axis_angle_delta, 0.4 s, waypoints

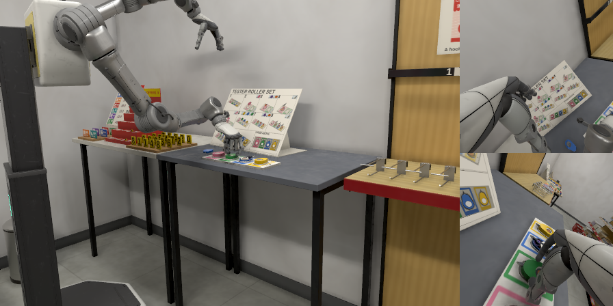R 670 -217 876, 5 3 -100, 18 -98 -2, 23, tips 15 20 123, 18 71 124, 7 48 68, -12 46 60. L 675 -40 1347, 0 0 -100, -100 0 0, 104, tips 9 10 133, 25 -112 135, 7 -113 135, -11 -113 131. Base. Camera -223 -1519 1196, 55 81 -19, 83 -56 -3

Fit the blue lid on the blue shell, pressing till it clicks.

right position: -0.3 -0.1 1.2; rotation: -0.45 0.89 0.04 0.4; gripper: 3.4; thumb: -0.1 -0.7 0.5; index: -0.1 1.2 0.1; middle: 0.0 -0.1 0.6; ring: 0.0 -0.2 0.5
left position: 0.0 0.0 0.0; rotation: -0.23 -0.97 -0.01 0.1
base: 0.0 0.0 0.0
